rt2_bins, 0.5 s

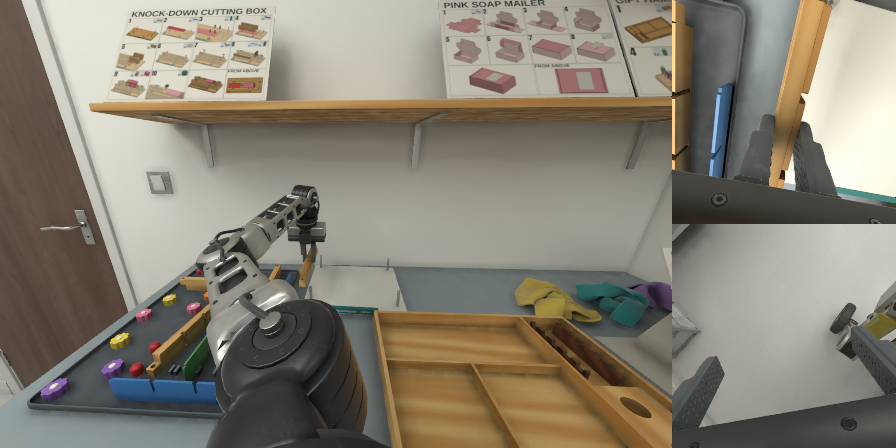R 272 -289 252, -32 -34 -88, -73 68 0, 110. L 86 753 119, 4 13 -99, 97 -25 0, 17. Base. Head 80 18. Camera 56 92 446, 17 94 -31, 98 -17 0

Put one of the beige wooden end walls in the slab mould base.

0 128 128 128 128 128 128 0 143 131 127 128 128 128 224 128 128 128 128 128
